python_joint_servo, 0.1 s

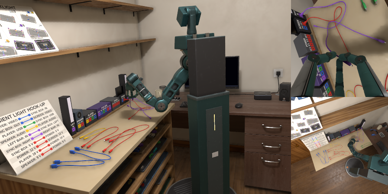R joints -70 31 115 -74 -103 -146, 385 317 989, 49 -12 -86, -84 20 -51, 7, tips 0 -19 152, 6 3 148, -8 5 149. Torso joints 594. Base. Camera -1304 861 1426, 90 -35 -25, -38 -92 -9
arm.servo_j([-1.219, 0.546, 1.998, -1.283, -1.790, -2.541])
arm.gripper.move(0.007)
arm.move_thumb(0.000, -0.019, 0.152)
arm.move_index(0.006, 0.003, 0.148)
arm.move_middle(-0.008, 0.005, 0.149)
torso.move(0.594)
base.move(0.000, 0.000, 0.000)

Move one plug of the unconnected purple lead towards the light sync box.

arm.servo_j([-1.172, 0.657, 1.755, -1.292, -1.703, -2.411])
arm.gripper.move(0.000)
arm.move_index(-0.003, -0.002, 0.142)
arm.move_middle(0.001, -0.001, 0.144)
